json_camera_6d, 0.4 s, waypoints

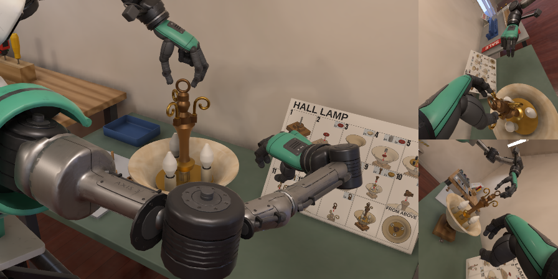R 132 62 971, -11 44 89, -62 -73 29, 28, tips 15 25 124, 24 68 125, 6 69 125, -10 40 66, -21 39 60. L -63 -140 1076, -1 88 47, -99 -9 14, 43, tips 16 -18 124, 24 -77 125, 6 -76 125, -10 -40 59, -22 -40 54. Base. Camera 1504, 1 -88 -47
{"right": {"position": [0.132, 0.062, 0.971], "rotation": [-0.780, 0.517, -0.354, -0.616, -0.733, 0.288], "gripper": 0.028, "thumb": [0.015, 0.025, 0.124], "index": [0.024, 0.068, 0.125], "middle": [0.006, 0.069, 0.125], "ring": [-0.010, 0.040, 0.066], "little": [-0.021, 0.039, 0.060]}, "left": {"position": [-0.063, -0.140, 1.076], "rotation": [-0.163, 0.463, -0.871, -0.987, -0.086, 0.139], "gripper": 0.043, "thumb": [0.016, -0.018, 0.124], "index": [0.024, -0.077, 0.125], "middle": [0.006, -0.076, 0.125], "ring": [-0.010, -0.040, 0.059], "little": [-0.022, -0.040, 0.054]}, "base": [0.000, 0.000, 0.000]}

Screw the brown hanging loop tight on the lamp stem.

{"right": {"position": [0.131, 0.062, 0.971], "rotation": [-0.780, 0.517, -0.353, -0.616, -0.733, 0.288], "gripper": 0.028, "thumb": [0.015, 0.025, 0.124], "index": [0.024, 0.067, 0.125], "middle": [0.006, 0.069, 0.125], "ring": [-0.010, 0.040, 0.066], "little": [-0.021, 0.039, 0.060]}, "left": {"position": [-0.094, -0.198, 1.080], "rotation": [-0.303, 0.520, -0.798, -0.943, -0.043, 0.330], "gripper": 0.044, "thumb": [0.015, -0.017, 0.124], "index": [0.023, -0.076, 0.125], "middle": [0.006, -0.076, 0.125], "ring": [-0.010, -0.040, 0.063], "little": [-0.022, -0.040, 0.058]}, "base": [0.000, 0.000, 0.000]}
